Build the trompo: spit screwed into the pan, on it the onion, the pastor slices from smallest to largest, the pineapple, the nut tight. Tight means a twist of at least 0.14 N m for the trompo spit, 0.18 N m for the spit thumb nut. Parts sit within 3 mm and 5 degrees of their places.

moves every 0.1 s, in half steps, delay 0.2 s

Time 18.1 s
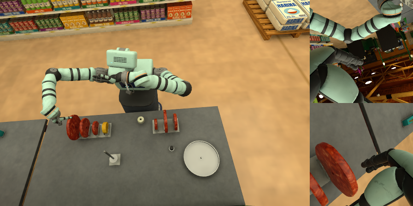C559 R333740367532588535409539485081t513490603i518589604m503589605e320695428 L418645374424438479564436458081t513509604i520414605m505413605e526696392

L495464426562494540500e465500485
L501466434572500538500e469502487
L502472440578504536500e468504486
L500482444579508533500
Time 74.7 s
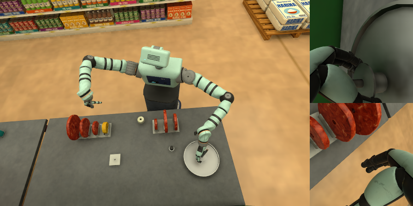C559 R374746399537588529408539499081t513490603i518589604m503589605e369703462 L559801318534591474563499578048t513491605i520432605m505429605e604744404

L503492501498582501500
L501492502498582501500
L499492503499566503500
L498492504499546503500t499490499i499503500m500505499
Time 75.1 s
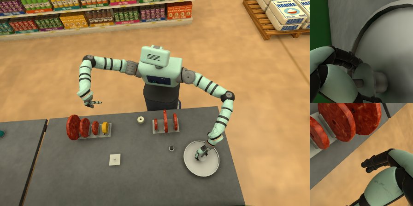C559 R374746399537588529408539499081t513490603i518589604m503589605e369702462 L560801318512591460597499526048t514491605i521432605m505429605e605747406

L496492505498524501500t499496500i500501500m500502500
Lt500501500i500499500m500499500
Lt500501500
Lt500501500i500498500m500498500
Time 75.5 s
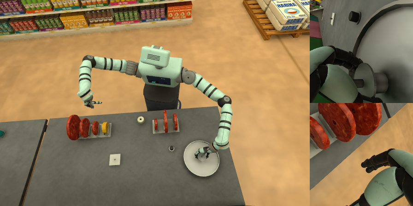C559 R374746399537588530408539499081t513490603i518589604m503589605e369702462 L559801318495591458599501489049t514492604i521432605m506429606e602753402

Lt500501500i500497500m500498500
Lt500503500i500493500m500495500
L499496503t499507500i499490500m500492500
Lt499507500m500494500
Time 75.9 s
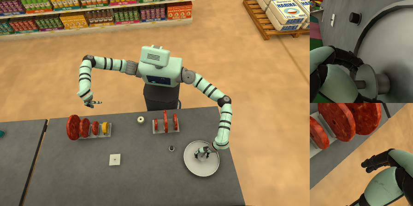C559 R374746399537588529408539499081t513490603i518589604m503589605e369702462 L559800318495591458599501489055t514496604i521430605m506427606e601753402

Lt499504500i499496500
L499498503500498500500t499500500
L499496503500484500500m500500499
L499496503502464499500t500499500
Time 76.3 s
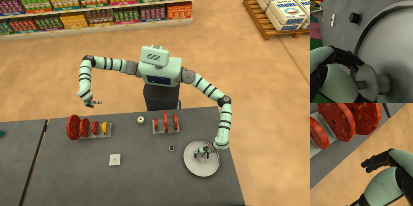C559 R374746399537588529408539499081t513490603i518589604m503589605e369702462 L559800318495591458599501489070t513503604i520420606m506420606e601753402

L499496503501440497500
L498496501499420498500
L495496503498414501500
L492496503498418501500
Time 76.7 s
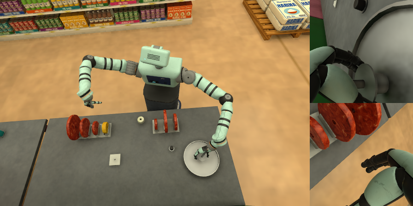C559 R374746399537588529408539499081t513490603i518589604m503589605e369702462 L559800318508591459599499517069t513502605i520420606m506420605e605749405

L494496499500420500500
L496494498500410500500
L498494497497398499500
L498492494496392498500
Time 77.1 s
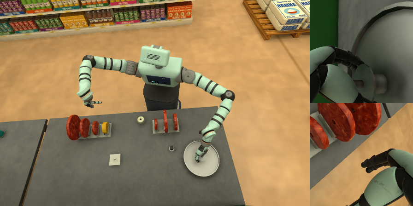C559 R374746399537588529408539499081t513490603i518589604m503589605e369702462 L559801318530591472569499572069t513502605i520420606m506420605e605743405

L498492494498390497500e421520431
L498494497499390496500e409514432
L501494497499392496500
L502494499499394496500
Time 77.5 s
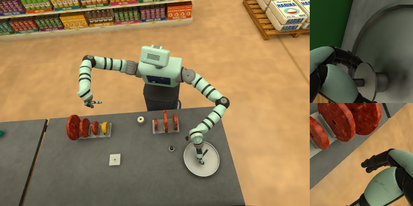C559 R374746399537588529408539499081t513490603i518589604m503589605e369702462 L559801318540591502497499600069t513502605i520420606m506420605e593748394

L502494499501398497500
L501494502501418497500
L499494503501446497500t500498500i500501500m500503500
L501494504501472497500t500495500i500504500m500505500
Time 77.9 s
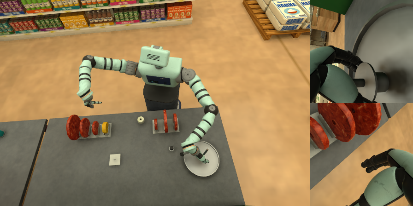C559 R374746399537588529408539499081t513490603i518589604m503589605e369702462 L559801318527591531425499566069t513502605i520420606m506420605e572749382

Lm500505500
L502496503500498500500t500495500i500504500m500505501
Lt500495500i500504500m500505501
L499496503t500495500m500505500
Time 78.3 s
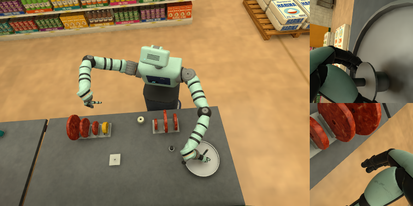C559 R374746399537588529408539499081t513490603i518589604m503589605e369702462 L559800318519591538411500545062t513498605i520423606m506424605e563749379

Lt500496500i500504500m500500499
Lt500501500i500504500
Li500499500
Lt500495500i500501500m500504500
Lt500489500i500504500m500506500
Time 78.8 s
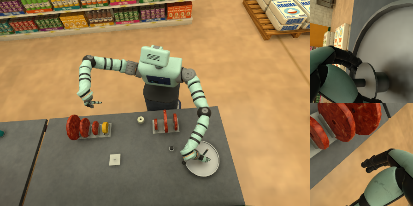C559 R374746399537588529408539499081t513490603i518589604m503589605e369702462 L559800318519591538410500544054t513493605i520427606m506426605e563749379

Lt501485499i500506500m500508500
Lm500508499
Lt500487499i499506500m500509499
Li499506500
hold
L502494503t500487499
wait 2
L501494504500516500500
L501494504500534500500
L499496506500556500500
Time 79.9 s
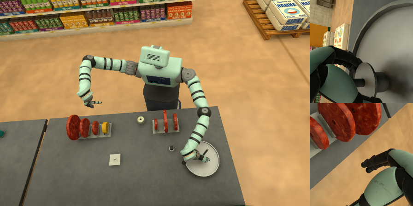C559 R374746399537588529408539499081t513490603i518589604m503589605e369702462 L559800318519591538410500544050t513491605i520429606m506428606e563750379

L499496506500576500500
L499496506498586501500
L499496506498590501500e579494540
L499496506500588500500
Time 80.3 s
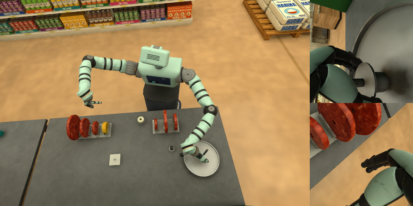C559 R374746399537588529408539499081t513490603i518589604m503589605e369702462 L559801318533590527436500577050t513491605i520430606m506428606e576750384

L499494506500582500500
L501494504501568502500
L501494504501556502500
L501494504498548501500
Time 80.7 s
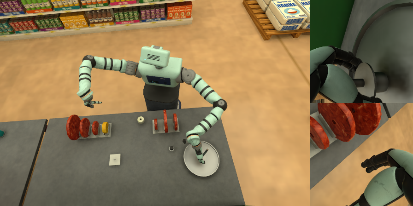C559 R374746399537588529408539499081t513490603i518589604m503589605e369703462 L559801318543590501497500600050t513491605i520430606m506428606e593748393

L499494503498544501500
L498494504499544503500
L501494504499544503500
L501494504500542500500
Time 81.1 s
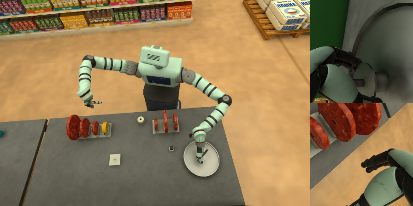C559 R374746399537588529408539499081t513490603i518589604m503589605e369703462 L559801318540590485535500594049t514491605i520430606m505429606e600746400

L498494504500542500500
L498494504501544502500
L501494504500546500500t496486498
L502494503498544501500
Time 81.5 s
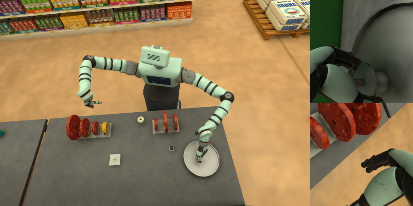C559 R374746399537588529408539499081t513490603i518589604m503589605e369703462 L559801318533591474563500578049t515491605i520431606m505429606e604744404

L499492503498540501500
L499492503500532500500t493488498
L498490504500522500500
L496490505500512500500
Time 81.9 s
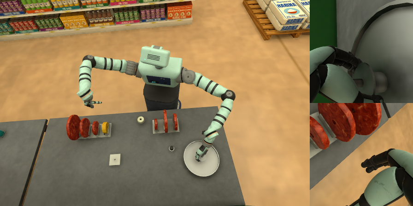C559 R374746399537588529408539499081t513490603i518589604m503589605e369703462 L560801318523591464584500554047t516490604i520431606m505430606e606744406

hold
Lt492488498
hold
Lt494491499i501503500m501504499
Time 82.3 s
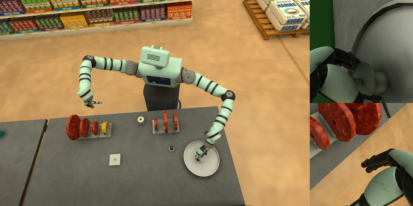C559 R374746399537588529408539499081t513490603i518589604m503589605e369703462 L560801318519591463589500545047t516489604i519431606m505430606e606744407

L497490502t498497500i500501500m500501500
Lt501500500i500499500m500499500
Lt500501500i499498500m500499500
Lt499501500i500498500m500498500
Lt499501500i500497500m500498500
Lt498505500i500494500m500495499
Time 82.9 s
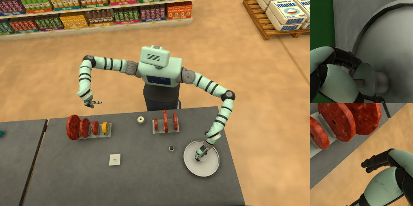C559 R374746399537588529408539499081t513490603i518589604m503589605e369702462 L559801318519591462589500545052t517493604i519429606m505428606e606744406

Lt497511500i500489500m500489499
Lt496513499
Lt497507500m500494500
Lm500499500
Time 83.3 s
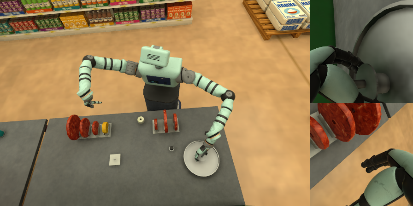C559 R374746399537588529408539499081t513490603i518589604m503589605e369702462 L559800318519591462589500545068t515501605i520420606m505420605e606744406

Lt500499500
hold
Lt500499500
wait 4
L498498501
hold
hold
L499496503
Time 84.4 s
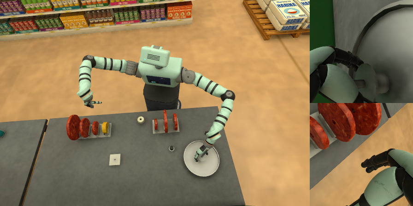C559 R374746399537588529408539499081t513490603i518589604m503589605e369703462 L559801318519591462589500545075t513504604i520417606m506417605e606744406

hold
hold
hold
Ri501500500m501500500
Ri502500500
Rm502500500
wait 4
R515500504497508499500 L497490509
R532506504497518499500 L493482517
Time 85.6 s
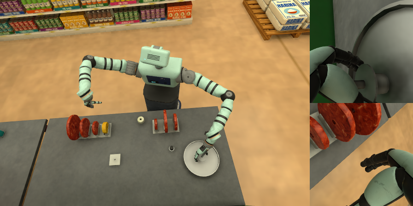C559 R374746399537588529408539499081t513490603i520589604m506589605e369703462 L559801318519591462589500545075t513504604i520417606m506417605e606744406

R558518506497532502500 L486470529
R581530505498544504500t500502501i500498501m500498500 L481460540
R592540502502554506500t500504501i500496501 L482450544502496496500
R595550500508558509500t500502501i500499501 L481442542508492490500e500460507
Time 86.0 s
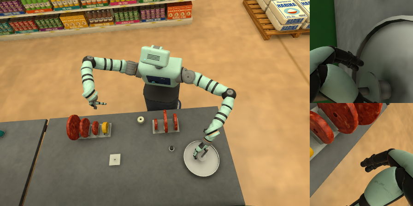C559 R384750400541589520409538515081t513490603i520589604m506589605e369703461 L557796322519591462589500545075t513504604i520417606m506417605e607742408

R593560497517560507500 L484430540517480479500
R589568495522560504500t500499500 L491418543523466467500
R584572491527558501500 L496408554524456464500
R578574490532556497500 L499406566522450468500
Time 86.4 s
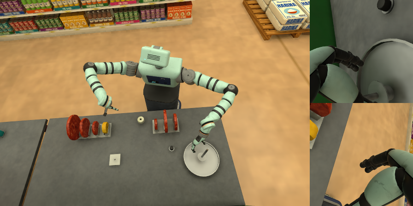C559 R405762398541591510422528557081t513492604i520586605m506588605e371707449 L554783332534590473583485554075t513504604i520417606m505417605e608733410

R578578490533554492500 L503412578515448475500
R577580488533550487500 L504422587507448483500
R570578485529544482500 L505432591499450488500
R563570486524538479500 L504442587495456493500
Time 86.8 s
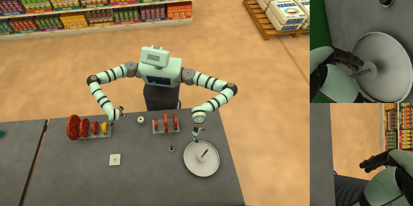C559 R423780396548587514453511588081t513491604i520586605m506588605e376719431 L555764348556583501553463576075t513504604i520417606m505417605e603725407

R546550490516528481500 L503458568497468495500
R529530492508518487500 L502474545498480497500
R512514496 L499486523501488497500
L500494507502496499500
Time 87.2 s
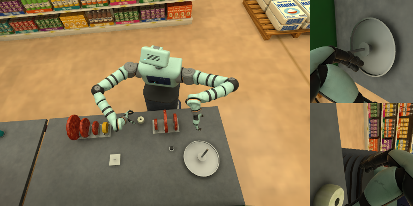C559 R435793393561578515477500597081t513491604i520586605m506588605e379736423 L556754365558581514528465589075t513504604i520417606m505417605e604718411

R501498502
hold
hold
R505502504
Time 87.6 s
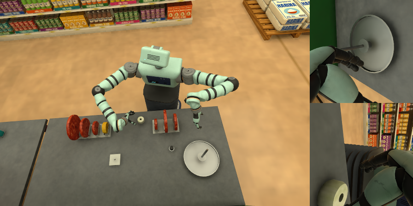C559 R436794392563576514479500598081t513491604i520586605m506588605e379738422 L556753366557580516525464590075t513504604i520417606m505417605e603716412

R511510505
R519522506
R527530508
R531534510
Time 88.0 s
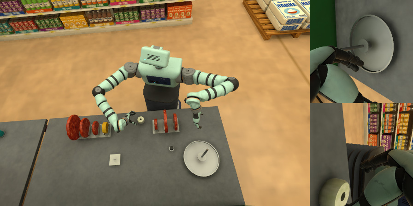C559 R438796392563576514479500598081t513491604i520586605m506588605e379739422 L556753366558580516525464590075t513504604i520417606m505417605e603716412

R530534511
R526528509
R519522506
R513512505
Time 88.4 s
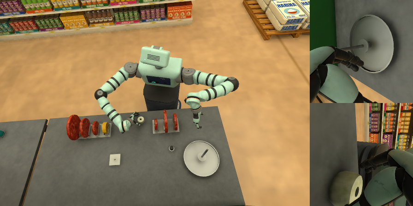C559 R445804394563576514479500598081t513491604i520586605m506588605e382745419 L556753366558580516525464590075t513504604i520417606m505417605e603716412

R507506503t500502501i500499500m500497500
R502502503t500505501i500497500m500495500
Ri500498500m500495500
Rt500505500i501501499m500495500
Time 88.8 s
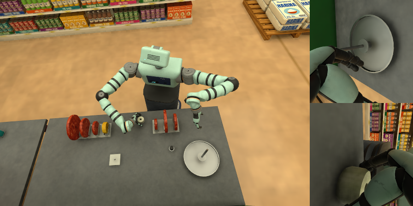C559 R447807394563576514479500598080t513493604i519583606m506586605e383748418 L556753366558580516525464590075t513504604i520417606m505417605e603716412

Rt500504500m500495500
Ri501503498m500495500
Rt500503500i500508498m500495500
Rt500503500m500495500
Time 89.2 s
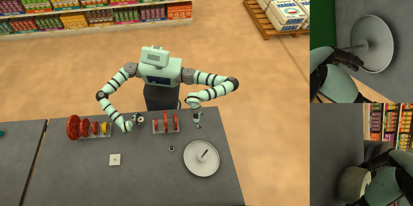C559 R447807395563576514479500598068t513499605i520579607m505579605e383748418 L556753366558580516525464590075t513504604i520417606m505417605e603716412

Rt500503500m500495500
Rt500503500m500495500
Rt500503500m500495500
Rt500503500m500495500
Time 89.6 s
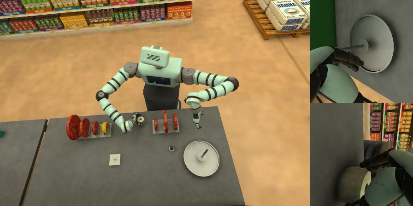C559 R447807395563576514479500598065t513502605i520587605m505574605e383748418 L556753366558580516525464590075t513504604i520417606m505417605e603716412

Rt500503500m500495500
Rt500499500m500499500
Rt500506500i500496501m500497499
Rt500513500i500493502m500494499
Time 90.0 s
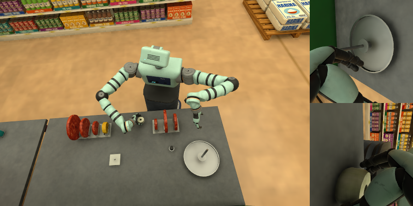C559 R447807395563576514479500598062t513504605i520587605m505570605e383748418 L556753366558580516525464590075t513504604i520417606m505417605e603716412

Rt500517499i500492502m500492498
Rt500515499
R499496503i500496501m500490498
R499490503i500497500m500488498
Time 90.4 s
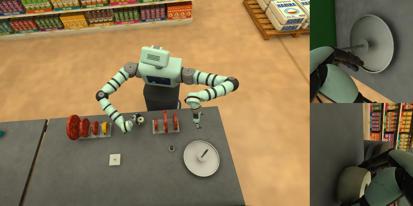C559 R447807394563576514479500598055t513508605i520580607m505571605e383748418 L556753366558580516525464590075t513504604i520417606m505417605e603716412

R499482503
R499470503t500513499m500487498e502480499
R499456503
R500440500500502500500
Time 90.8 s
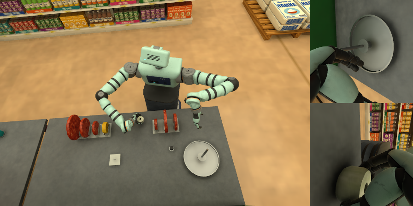C559 R447805395563576514479500598052t514508605i520576607m505571605e383747418 L556753366558580516525464590075t513504604i520417606m505417605e603716412

R498426497500504500500
R495408493500508500500
R495394489500512500500
R494386485502516499500
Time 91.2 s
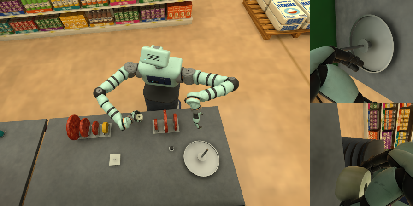C559 R447791394563577512481500598053t514508605i520576607m506571605e382740420 L556753366558580516525464590075t513504604i520417606m505417605e603716412

R495386482502520499500
R494390477500522500500
R493400476500522500500
R495426482501516497500t499514498i500499500
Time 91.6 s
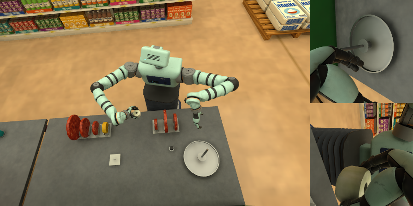C559 R446766389564577503495500600053t514508605i520576607m506571605e380729423 L556753366558580516525464590075t513504604i520417606m505417605e603716412

R496454491501510497500
R498478497500506500500
hold
R499496503
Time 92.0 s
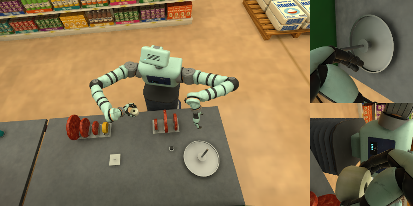C559 R445752385564576496506500600052t514509605i520575607m506571605e380723425 L556753366558580516525464590075t513504604i520417606m505417605e603716412

hold
hold
B500500506
B499500516
B499500527
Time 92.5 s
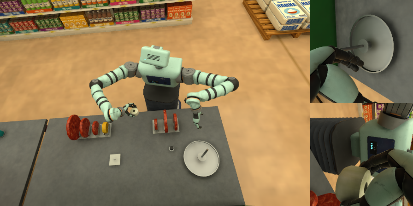C559 R445752385564577496506500600052t514509605i520575607m506571605e380723425 L556753366558580516525464590075t513504604i520417606m505417605e603716412

B498500538
B498500548
B498500556
B497500563
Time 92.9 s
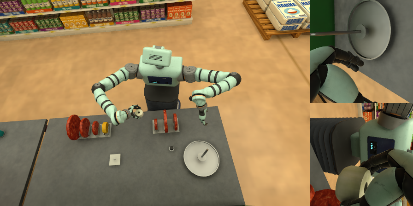C559 R455752381564576502497500600052t514509605i520575607m506571605e386723416 L568753373556580522516464592075t513504604i520417606m505417605e609716421

Rt498513499 B497500569
B497500573
B497499576
Rt498515498i500499499m500486497 B497499577
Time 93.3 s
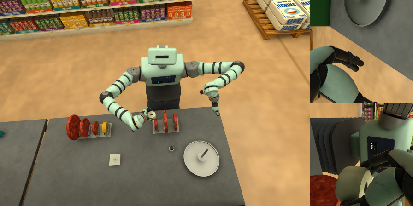C559 R478752377563577515477500597052t514509605i520575607m506571605e402723398 L590753392550580532497464593075t513504604i520417606m505417605e621716446

B497500576
B497500573
B497500569
B497500563
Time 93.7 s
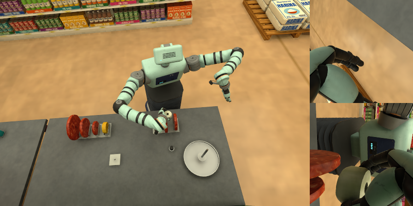C559 R505752377557577529454500589051t512509604i520574606m506571605e427723381 L611753418541580543475464590075t513504604i520417606m505417605e628716478

Rt500514499i500500501 B497500555
B498500547
L496496501 B499500537
B499500526
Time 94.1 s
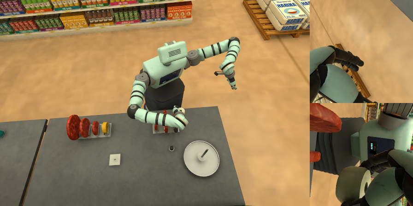C559 R526752383551577539439500579052t512509604i520575607m506571605e450723371 L623753443532580550459464584075t513504604i520417606m505417605e628716506

B499500514
hold
hold
hold
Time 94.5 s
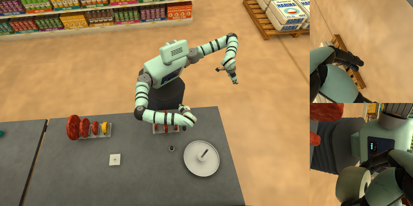C559 R534752386548577543433500575052t513508605i520575607m506571605e460723368 L626753452529580552453464581075t513504604i520417606m505417605e626716518

hold
hold
R503496486500510500500t501515498m499486497
R509492467500522500500
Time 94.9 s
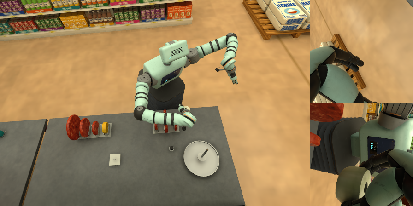C559 R534752386548577543434500575052t513508605i520575607m506571605e460723368 L625753452529580552453464581075t513504604i520417606m505417605e626716518

R520484440500540500500
R528476415499556498500
R533468404499564498500
R535460400500570500500
